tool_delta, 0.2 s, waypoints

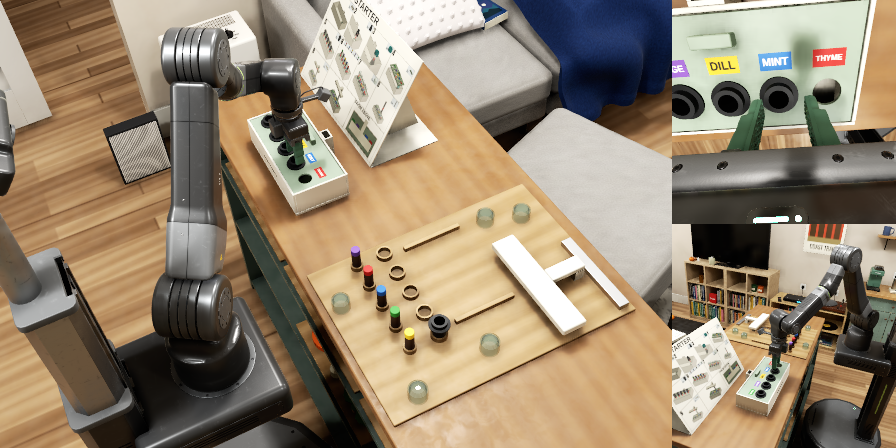R -206 1318 1387, 0 100 0, 43 0 -90, 40. Base. Camera 1432, -6 75 66, 100 8 0

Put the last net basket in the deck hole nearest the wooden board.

R505539482500500502504 B500499500
